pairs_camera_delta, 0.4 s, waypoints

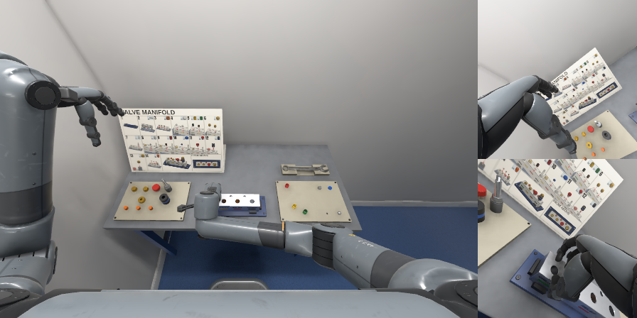R -115 176 750, 0 62 78, 0 -78 62, 16, tips 18 24 108, 26 69 109, 6 44 74, -13 40 66. L -355 -90 474, 0 62 78, 0 78 -62, 96, tips 17 13 122, 29 -106 123, 6 -107 125, -18 -107 121. Base. Head 0 52. Camera 752, 0 -62 -78

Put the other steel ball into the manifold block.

R: position x=+3 y=-5 z=-6 grip=+1 thumb thumb_x=+0 thumb_y=+0 thumb_z=+0 index index_x=+0 index_y=+0 index_z=+0 middle middle_x=+0 middle_y=+0 middle_z=+0 ring ring_x=+0 ring_y=+0 ring_z=+0 | L: position x=+0 y=+0 z=+0 | base forward=+0 left=+0 turn_left=+0.0 | head pan=+0.1 tilt=+0.0
